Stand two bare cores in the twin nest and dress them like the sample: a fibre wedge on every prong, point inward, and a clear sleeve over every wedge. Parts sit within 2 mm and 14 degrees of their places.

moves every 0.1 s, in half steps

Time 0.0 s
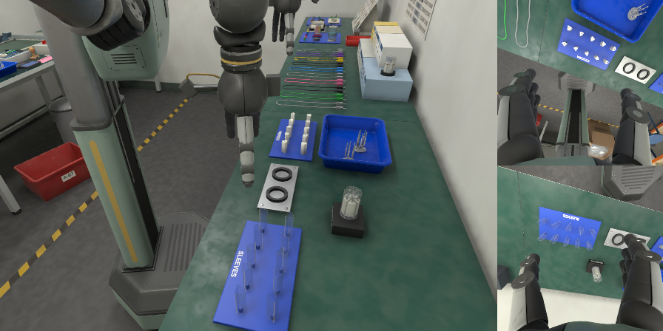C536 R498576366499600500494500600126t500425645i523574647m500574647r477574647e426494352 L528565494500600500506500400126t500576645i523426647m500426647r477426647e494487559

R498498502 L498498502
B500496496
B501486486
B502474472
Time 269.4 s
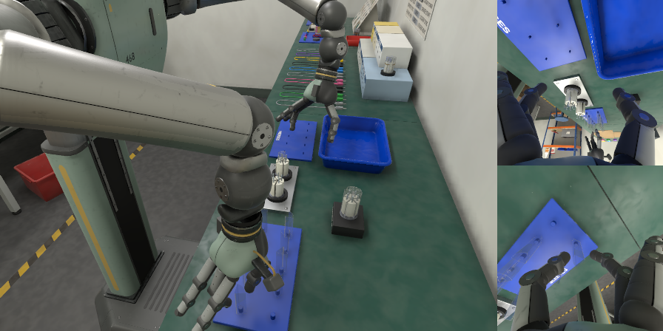C536 R493626330493599492421490439030t500475645i523598633m500523647r477598633e442517306 L545618454478593470580500440105t500562645i523398629m500439647r477398629e518528532

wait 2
Rt500502500i500505496m500498500r500505496
Rt500505500m500494500
Rt500508500
Rt500505500m500494500
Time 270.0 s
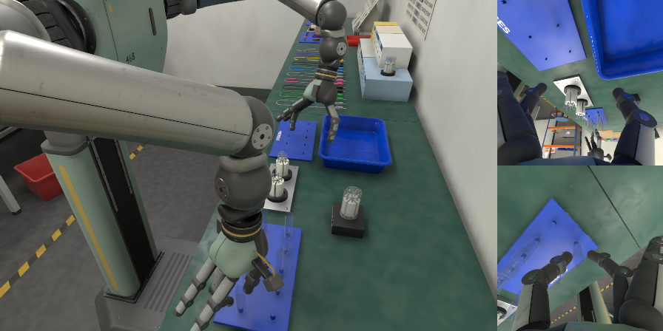C536 R493626330493599492421490439022t500479645i523601631m500519647r477601631e442517306 L545618454478593470580500440105t500562645i523398629m500439647r477398629e518528532

Rt500505500m500494500
Rt500501500m500498499
Rt500504499i500499500m500494498r500499500
Ri500497502r500497502
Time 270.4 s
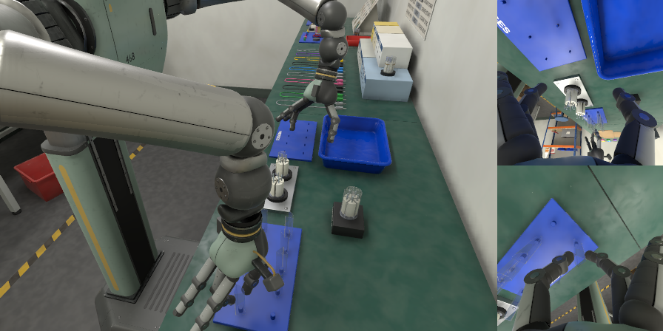C536 R493626330493599492421490439015t500482645i523600632m500515646r477600632e442517306 L545618454478593470580500440105t500562645i523398629m500439647r477398629e518528532

Ri500497503r500497503
Ri500499501r500499501
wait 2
R498494502i500499500r500499500
R500488502
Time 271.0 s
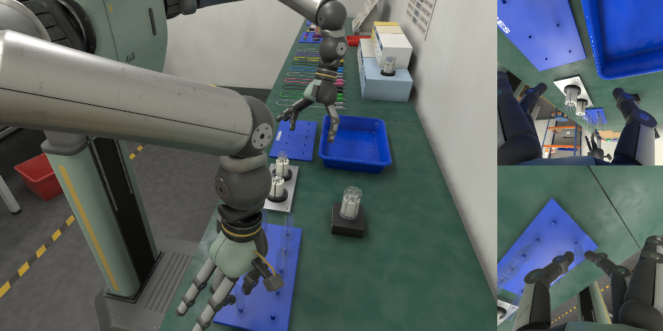C536 R493626330493599492421490439014t500482645i523596635m500514646r477596635e441517306 L545618454478593470580500440105t500562645i523398629m500439647r477398629e518528532

R500482502
R500478502i500495503m500496499r500495503
R498470502
R498462502
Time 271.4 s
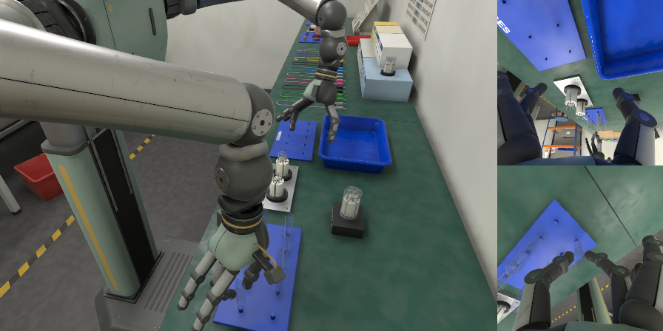C536 R493621330493599492421490439014t500482645i523592637m500515646r477592637e440515306 L545618454478593470580500440105t500562645i523398629m500439647r477398629e518528532

R498456502
R496452502
R498450502
R500452506
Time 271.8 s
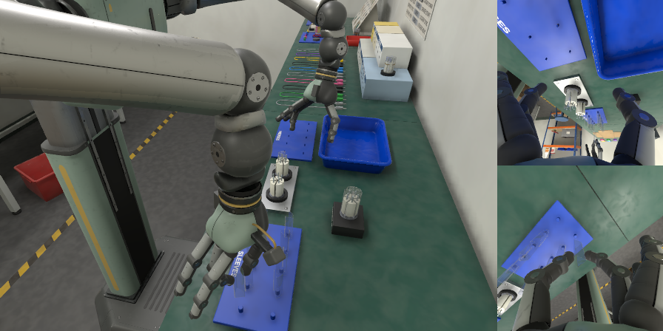C536 R493611330493599492421490439014t500482645i523591638m500515647r477591638e437512305 L545618454478593470580500440105t500562645i523398629m500439647r477398629e518528532

R507458528500502502500
R514464552500504502500
R520478569500508500500
R523490581500508500500e559482532
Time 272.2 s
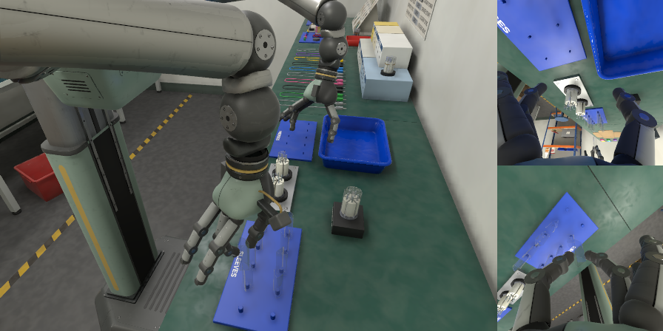C536 R496604340493599493419490442014t500482645i523591638m500515647r477591638e443508309 L545618454478593470580500440105t500562645i523398629m500439647r477398629e518528532

R523498581500508500500
R525498585500510500500e566486542
R525500585502510500500e564474552
R525496583502508498500
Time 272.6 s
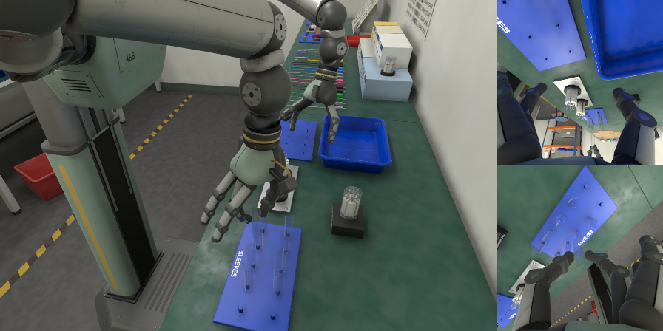C536 R501604356492599493416489447014t500482645i523591638m500515647r477591638e456503318 L545618455478593470580500440105t500562645i523398629m500439647r477398629e518528532

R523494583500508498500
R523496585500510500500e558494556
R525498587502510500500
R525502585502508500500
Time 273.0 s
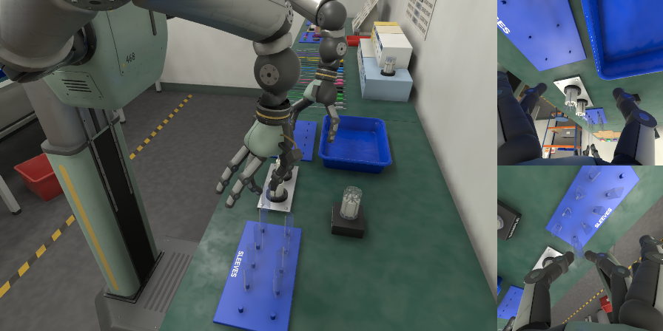C536 R506603374492599493412490453014t500482645i523591638m500514647r477591638e468501330 L545618455478593470580500440105t500562645i523398629m500439647r477398629e518528532

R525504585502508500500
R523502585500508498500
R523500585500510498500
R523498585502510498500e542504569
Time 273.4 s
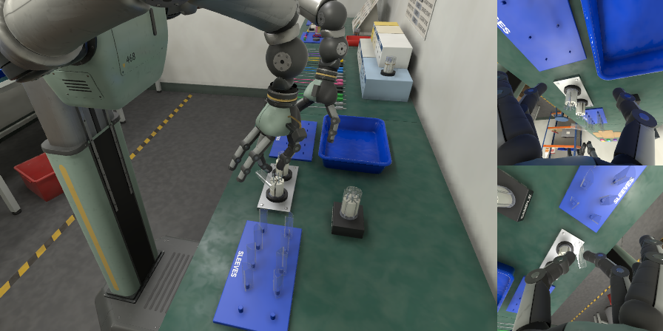C536 R513604396492599494409490460010t500484644i523591638m500512646r477591638e479503344 L545618455478593470580500440105t500562645i523398629m500439647r477398629e518528532

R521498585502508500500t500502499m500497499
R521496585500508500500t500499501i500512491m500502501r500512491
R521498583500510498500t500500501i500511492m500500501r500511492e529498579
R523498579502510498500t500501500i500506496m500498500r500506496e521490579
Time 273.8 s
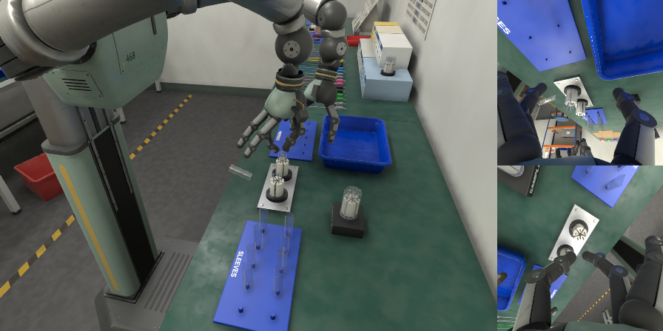C536 R518604415491599495406490467009t500484644i523599632m500511646r477599632e487503360 L545618455478593470580500440105t500562645i523398629m500439647r477398629e518528532

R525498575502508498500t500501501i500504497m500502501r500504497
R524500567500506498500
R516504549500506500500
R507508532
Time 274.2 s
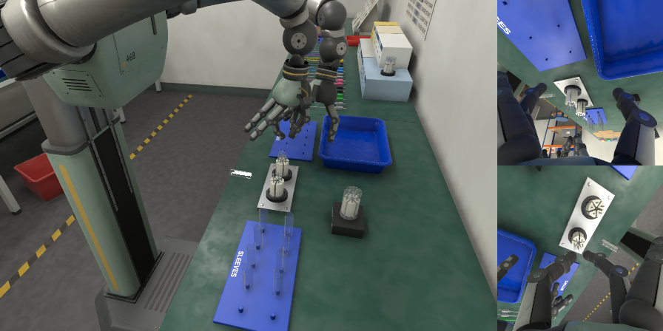C536 R523604430491599495405490472009t500485645i523603629m500513647r477603629e490504375 L545618455478593470580500440105t500562645i523398629m500439647r477398629e518528532

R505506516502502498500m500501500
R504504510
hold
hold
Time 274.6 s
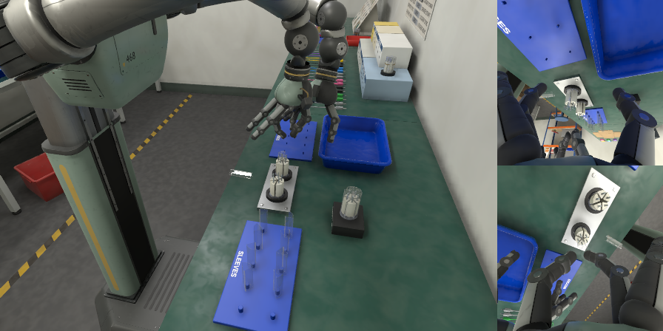C536 R525606432492600496404491473010t500485645i523603629m500513647r477603629e491505377 L545618455478593470580500440105t500562645i523398629m500439647r477398629e518528532

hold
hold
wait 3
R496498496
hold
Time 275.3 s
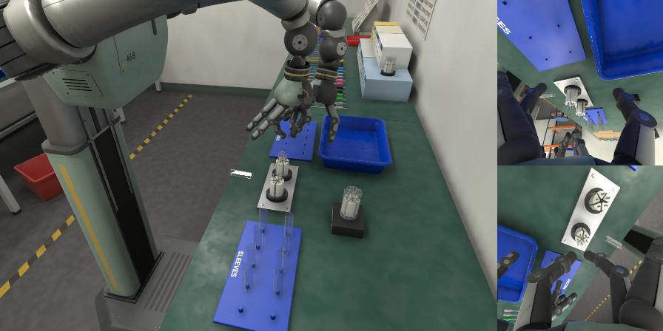C536 R524605432492600496404491473010t500485645i523603629m500513647r477603629e491505377 L545618455478593470580500440105t500562645i523398629m500439647r477398629e518528532

hold
hold
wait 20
R494498488500502500500t500497500m500502500
R491500474500504500500t500494500m500506500
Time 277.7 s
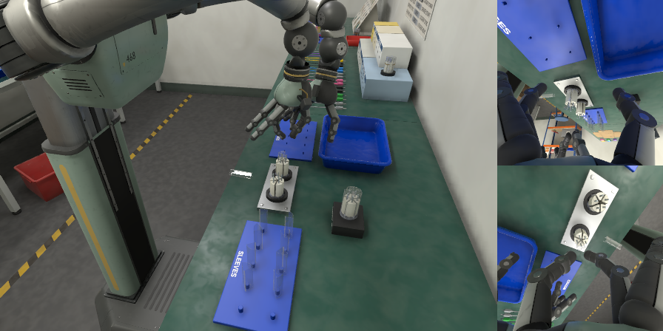C536 R524605431492600496404491474012t500484645i523603629m500514647r477603629e491505376 L545618455478593470580500440105t500562645i523398629m500439647r477398629e518528532

R482504453500510500500t500491500m500509500
R474510433500518500500t500492500m500508500
R469514419500522500500e483506423
R467516413500524502500
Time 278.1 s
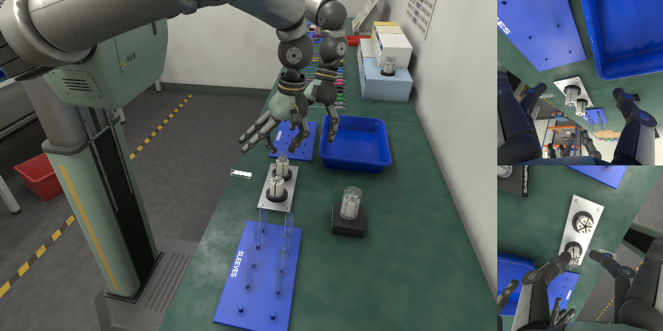C536 R519608416491600497401491487028t500476645i523603629m500522647r477603629e488506362 L545618455478593470580500440105t500562645i523398629m500439647r477398629e518528532

R467518413500526502500
R469518413500528500500
R469514411500528500500
R469510411500526502500e459506425
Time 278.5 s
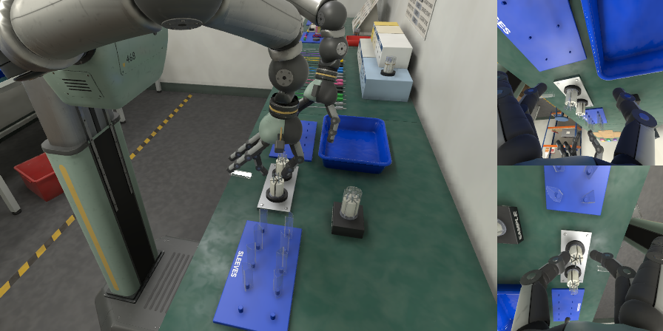C536 R513612396490600500401490508029t500476645i523603629m500523647r477603629e481509343 L545618455478593470580500440105t500562645i523398629m500439647r477398629e518528533

R469510411500526502500
R469510413500526500500
R467514407500526500500
R469516411500524502500
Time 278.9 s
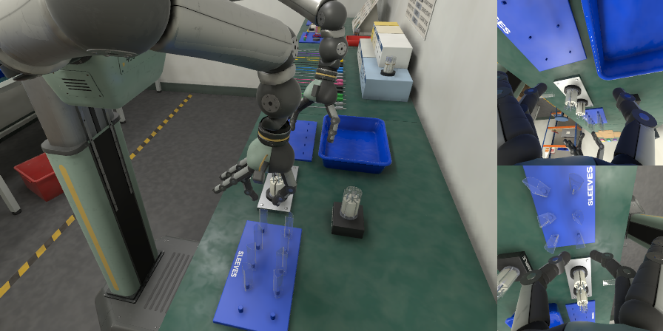C536 R506615377490599502404490527029t500476645i523603629m500523647r477603629e470511326 L545618455478593470580500440105t500562645i523398629m500439647r477398629e518528533

R474516433500518502500e461510459
R480514457500512500500
R487510474
R489508484500504500500
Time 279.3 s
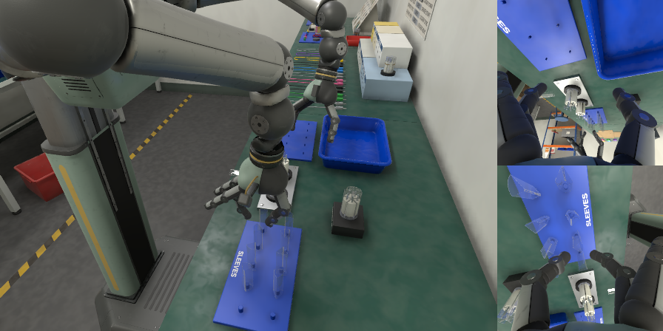C536 R503618368490599503407489534029t500476645i523603629m500523647r477603629e462513319 L545618455478593470580500440105t500562645i523398629m500439647r477398629e518528532

R494504492
hold
hold
R498498500
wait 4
R500498502
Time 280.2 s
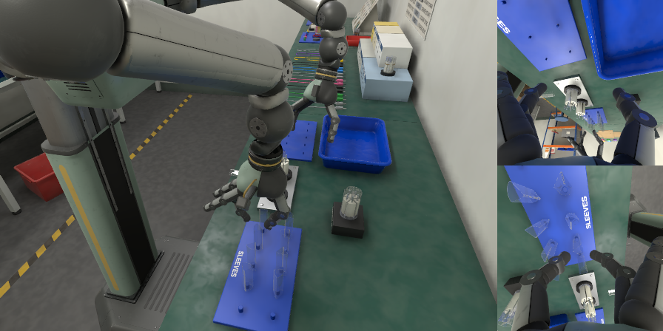C536 R502618367490599504407489535029t500476645i523603629m500523647r477603629e461514318 L545618455478593470580500440105t500562645i523398629m500439647r477398629e518528532

hold
hold
hold
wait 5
R498510502498500500500
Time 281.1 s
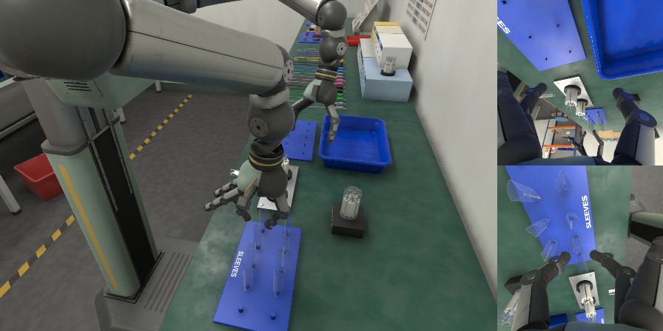C536 R503619367490599503407489535030t500476645i523603629m500523647r477603629e461514318 L545618455478593470580500440105t500562645i523398629m500439647r477398629e518528532

R498518502
R498520500
R498518498
R496514500
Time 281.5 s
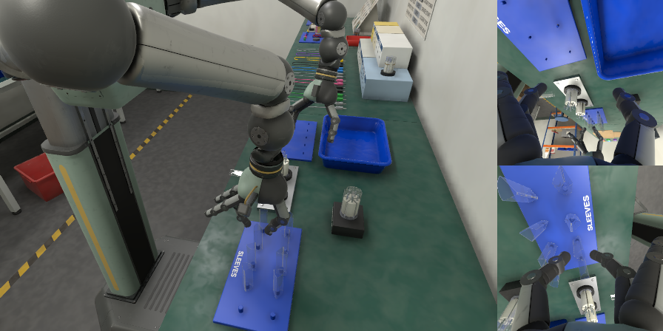C536 R503623367489599503407489535030t500476645i523603629m500523647r477603629e463516319 L545618455478593470580500440105t500562645i523398629m500439647r477398629e518528532

R496512502
R496510502
R498508500
hold
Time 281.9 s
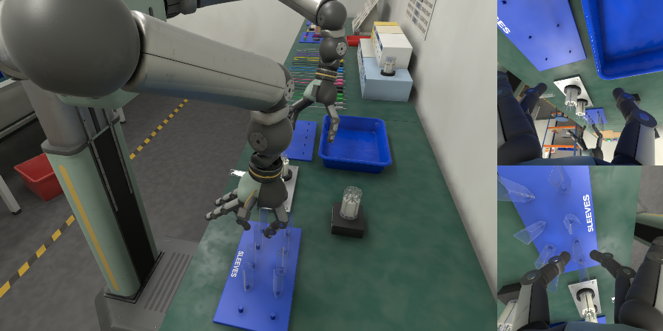C536 R502625367490599503407489535030t500476645i523603629m500523647r477603629e463517319 L545618455478593470580500440105t500562645i523398629m500439647r477398629e518528532

R498500500
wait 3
Rt500505500m500496500
Rt500506500m500494500
Rt500506500
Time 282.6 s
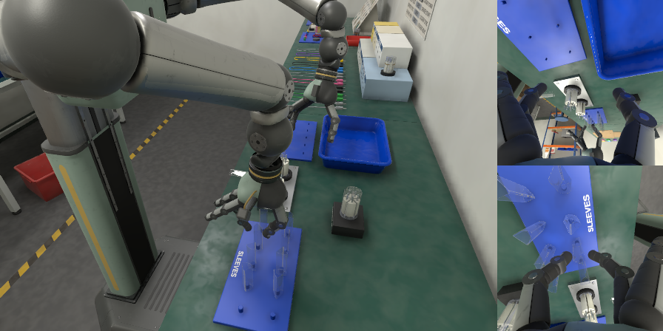C536 R502625367490599503407489535022t500479645i523603629m500519647r477603629e463518319 L545618455478593470580500440105t500562645i523398629m500439647r477398629e518528532

Rt500506500m500494500
Rt500506500m500494500
Rt500506500m500494500
Rt500503499m500497499
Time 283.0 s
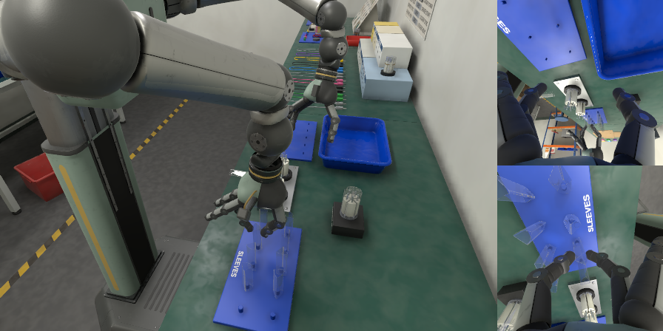C536 R502625367490599503407489535015t500484646i523603629m500516648r477603629e463517319 L545618455478593470580500440105t500562645i523398629m500439647r477398629e518528532

Rt500504498i500498502m500494497r500498502
Ri500496503r500496503
Ri500495504r500495504
Ri500496503r500496503
Ri500494504r500494504
Ri500494504r500494504
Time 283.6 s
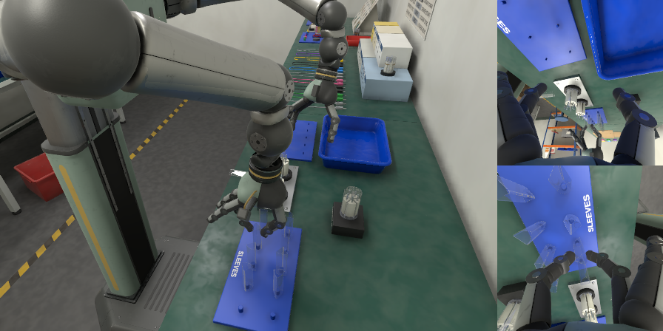C536 R502625367490599503407489535014t500484645i523597634m500516647r477597634e463518319 L545618455478593470580500440105t500562645i523398629m500439647r477398629e518528532

hold
hold
Ri500498502r500498502
hold
hold
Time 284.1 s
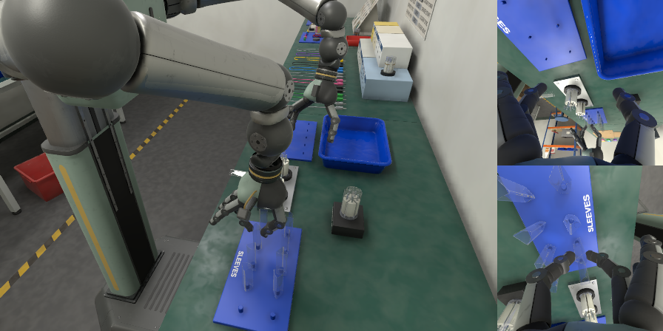C536 R502625367490599503407489535014t500484645i523592638m500516647r477592638e463518319 L545618455478593470580500440105t500562645i523398629m500439647r477398629e518528532

hold
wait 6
R498494500
R498490500
R498484500
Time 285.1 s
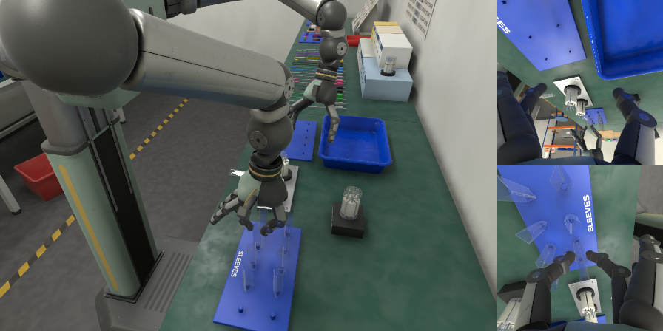C536 R502624367490599503407489535014t500484645i523591638m500516647r477591638e463517319 L545618455478593470580500440105t500562645i523398629m500439647r477398629e518528532

R498480500
R498472500
R496464500
R496456500e492472502
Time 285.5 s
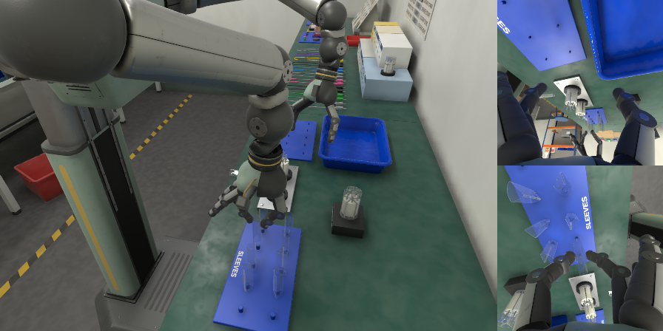C536 R502619367490599503407490535014t500484645i523591638m500516647r477591638e461514318 L545618455478593470580500440105t500562645i523398629m500439647r477398629e518528532

R496452500
R498448500
R498450504
R503458524
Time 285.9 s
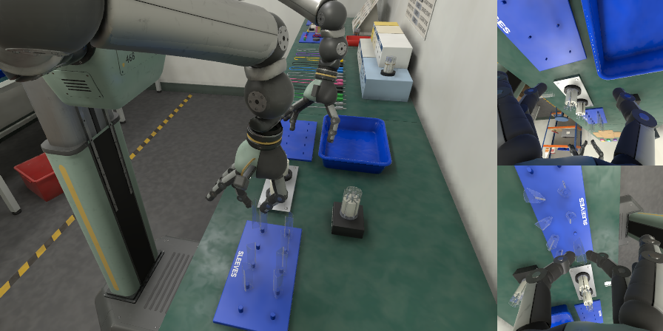C536 R502607368490599503407490536014t500484645i523591638m500516647r477591638e459508318 L545618455478593470580500440105t500562645i523398629m500439647r477398629e518528532

R508468548
R514480570500498502500
R517492581
R519498585500498502500e556494560
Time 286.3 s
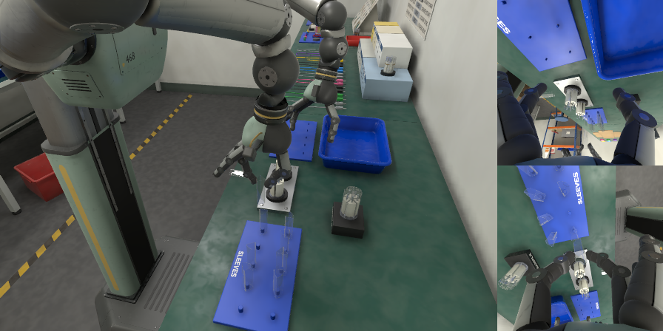C536 R505604381489599503407489535014t500484645i523591638m500516647r477591638e467506326 L545618455478593470580500440105t500562645i523398629m500439647r477398629e518528532

R519498589
R519496587500498500500
R517496591
R519496591500498500500
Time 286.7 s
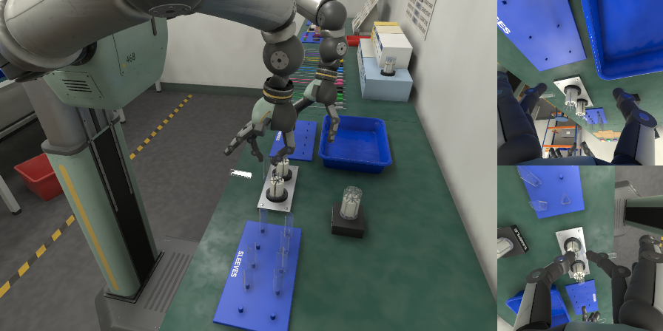C536 R510603403488599502406488533014t500484645i523591638m500516647r477591638e478505341 L545618455478593470580500440105t500562645i523398629m500439647r477398629e518528533

R521498589e543500577
R521498587502498500500
R519496585
R517498577500498500500
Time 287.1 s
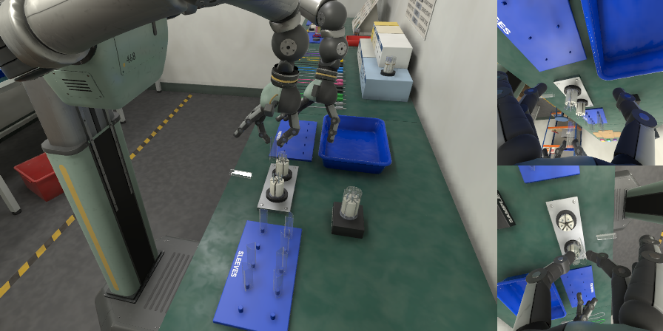C536 R515603420487599502406487532014t500484645i523591638m500516647r477591638e487506358 L545618455478593470580500440105t500562645i523398629m500439647r477398629e518528533

R514500570
R512504552
R507506528502498498500
R502506512
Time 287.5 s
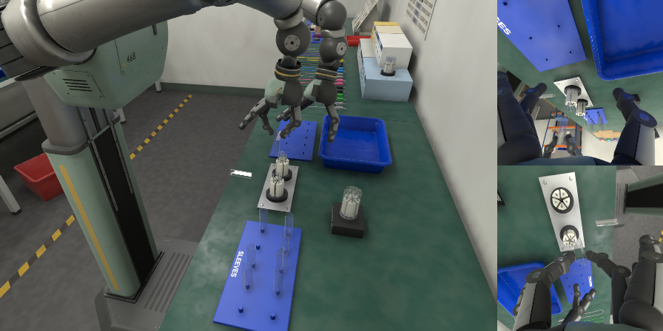C536 R518604432487599502406487531014t500484645i523591638m500516647r477591638e490507369 L545618455478593470580500440105t500562645i523398629m500439647r477398629e518528532

R500504506
R500502504
R498500502
hold
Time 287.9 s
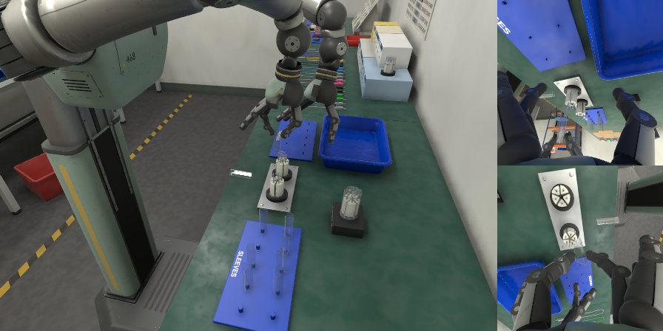C536 R518605433488599502406488531014t500484645i523591638m500516647r477591638e491508370 L545618455478593470580500440105t500562645i523398629m500439647r477398629e518528532

hold
hold
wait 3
R496498496
hold
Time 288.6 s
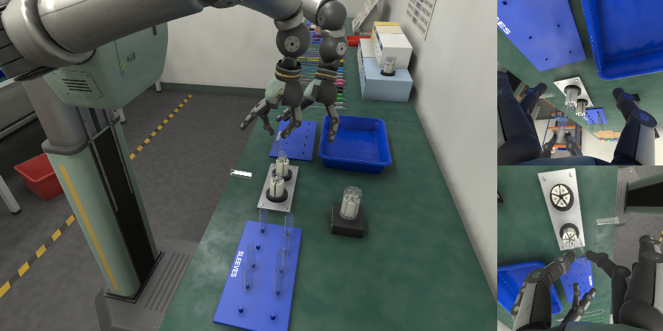C536 R518605433488599502406488531014t500484645i523591638m500516647r477591638e491508370 L545618455478593470580500440105t500562645i523398629m500439647r477398629e518528532

hold
hold
hold
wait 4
R500504498
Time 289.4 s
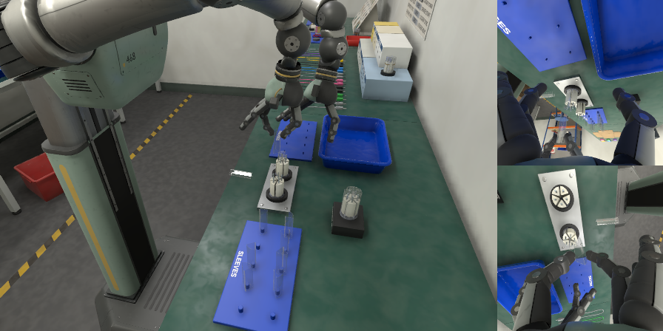C536 R518605433488599502406488531014t500484645i523591638m500516647r477591638e491508369 L545618455478593470580500440105t500562645i523398629m500439647r477398629e518528532

R500506498498498498500
R500508498
R498508498500498498500
R498510498
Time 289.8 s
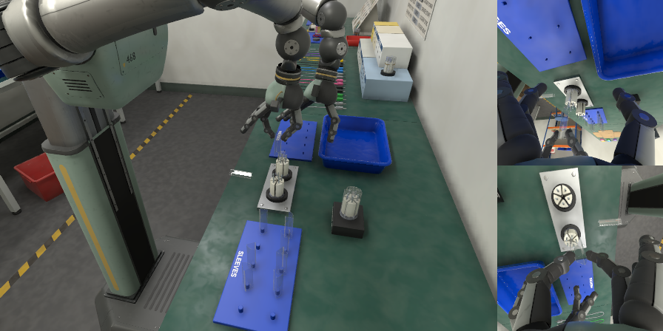C536 R518607433489599501405489529014t500484645i523591638m500516647r477591638e491509370 L545618455478593470580500440105t500562645i523398629m500439647r477398629e518528532

R498508498
R498508498
R498506498
R498504496
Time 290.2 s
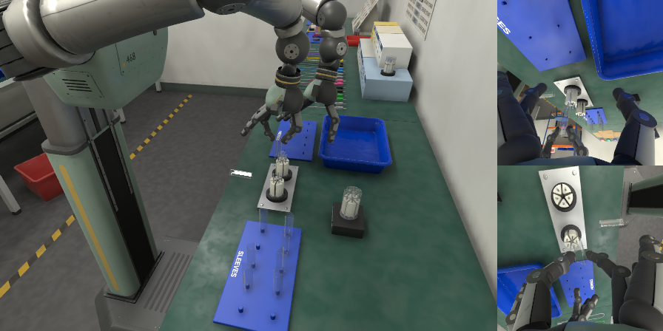C536 R519609433489599501405489529014t500484645i523591638m500516647r477591638e491510370 L545618455478593470580500440105t500562645i523398629m500439647r477398629e518528532

R500504496
R500506496
R500506498
R500504498
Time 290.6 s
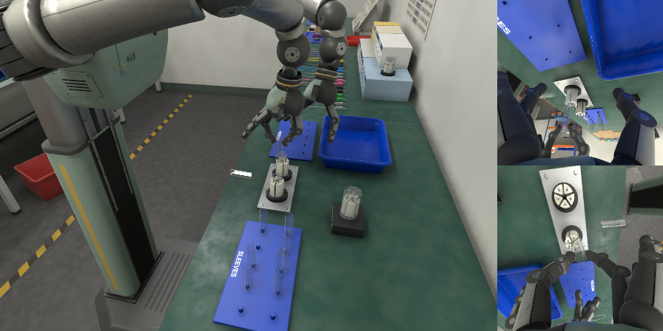C536 R519610432489599501405489529014t500484645i523591638m500516647r477591638e492511370 L545618455478593470580500440105t500562645i523398629m500439647r477398629e518528532

R500502498
R500504498
R498504498
R498504498
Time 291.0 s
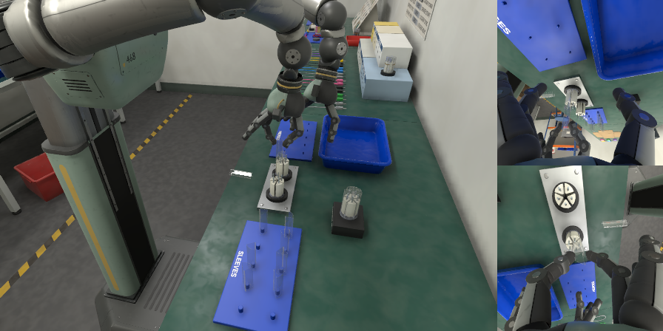C536 R519611432489599501405489529014t500484645i523591638m500516647r477591638e492512370 L545618455478593470580500440105t500562645i523398629m500439647r477398629e518528532

hold
R498500500
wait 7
R498498500
hold
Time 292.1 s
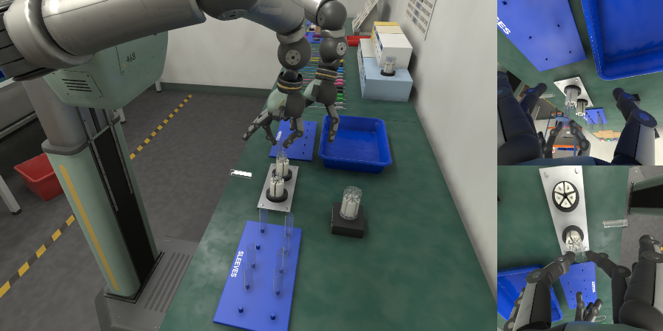C536 R520612432489599501405489529014t500484645i523591638m500516647r477591638e492512371 L545618455478593470580500440105t500562645i523398629m500439647r477398629e518528532

R496498500
R496498502
hold
hold
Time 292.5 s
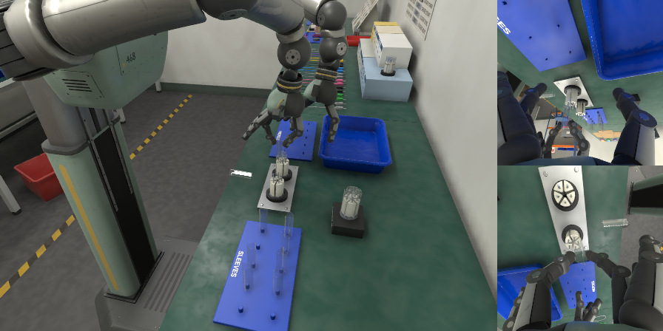C536 R520612433489599501405489529014t500484645i523591638m500516647r477591638e492512371 L545618455478593470580500440105t500562645i523398629m500439647r477398629e518528532

hold
hold
hold
hold
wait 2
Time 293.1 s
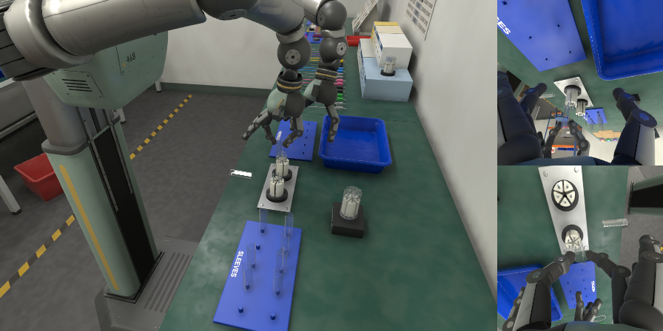C536 R520612433489599501405489529014t500484645i523591638m500516647r477591638e492512371 L545618455478593470580500440105t500562645i523398629m500439647r477398629e518528532

hold
hold
hold
hold
R496498500
